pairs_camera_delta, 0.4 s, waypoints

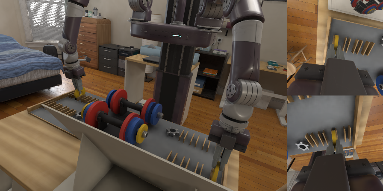R -343 -41 904, 1 82 57, -88 -27 40, 9. L 221 202 506, -15 94 30, -88 -27 39, 9. Base. Camera 455, 9 -90 -43

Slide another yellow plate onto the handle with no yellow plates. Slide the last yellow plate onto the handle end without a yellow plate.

R: position x=+9 y=-51 z=-27 rotation rx=+0.0 ry=+0.0 rz=+0.0 grip=-9 | L: position x=+3 y=-71 z=-24 rotation rx=+0.6 ry=+0.2 rz=-0.2 grip=-9 | base forward=+0 left=+0 turn_left=+0.0
